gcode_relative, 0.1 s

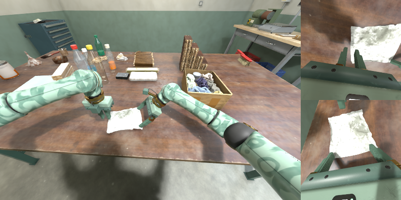R 526 76 816, -16 69 -71, 97 23 0, 109. L 491 245 847, -1 -1 -100, -1 -100 1, 22. Camera 200 5 1257, 72 4 -70, 6 -100 0

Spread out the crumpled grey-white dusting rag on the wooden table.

T1 G91 G1 X0.0 Y0.0 Z0.0 A0.0 B0.0 C0.0 S108.9
T2 G91 G1 X0.0 Y0.0 Z0.0 A0.1 B0.0 C1.7 S21.9
